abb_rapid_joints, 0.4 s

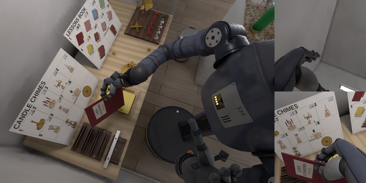R joints 18 30 -26 128 9 -94 116, 526 -183 228, 50 52 -69, 48 -83 -28, 0, tips 15 40 123, 23 51 125, 5 52 125, -10 42 56, -22 42 52. L joints 8 7 -24 140 14 25 51, 319 82 620, 16 -70 70, -3 -71 -70, 96, tips 15 12 123, 21 -106 124, 4 -106 125, -13 -107 122, -28 -104 102. Torso joints 792. Camera 462 65 898, -12 -35 -93, -98 20 6
T_ROB_R: MoveAbsJ [17.9,30.3,-25.8,127.7,8.9,-93.7,116.2], vmax, fine, tool0;
T_ROB_R: g_MoveTo 0.0;
T_ROB_R: Set_thumb [14.7,40.0,123.0];
T_ROB_R: Set_index [23.5,51.5,125.0];
T_ROB_R: Set_middle [5.1,51.7,124.6];
T_ROB_R: Set_ring [-9.8,42.0,56.5];
T_ROB_R: Set_little [-22.0,41.6,51.6];
T_ROB_L: MoveAbsJ [8.1,7.1,-23.6,140.2,14.5,24.9,50.9], vmax, fine, tool0;
T_ROB_L: g_MoveTo 96.0;
T_ROB_L: Set_thumb [15.1,12.0,123.1];
T_ROB_L: Set_index [21.1,-105.6,124.2];
T_ROB_L: Set_middle [4.0,-106.2,125.3];
T_ROB_L: Set_ring [-12.6,-106.9,121.5];
T_ROB_L: Set_little [-28.1,-104.4,102.2];
Set_torso [792.4];

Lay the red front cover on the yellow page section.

T_ROB_R: MoveAbsJ [5.5,30.9,-13.7,131.0,13.4,-90.5,125.2], vmax, fine, tool0;
T_ROB_R: Set_thumb [20.7,74.5,104.2];
T_ROB_R: Set_index [18.7,33.2,115.8];
T_ROB_R: Set_middle [5.0,35.1,114.1];
T_ROB_R: Set_ring [-10.8,42.9,55.6];
T_ROB_R: Set_little [-21.9,41.5,50.7];
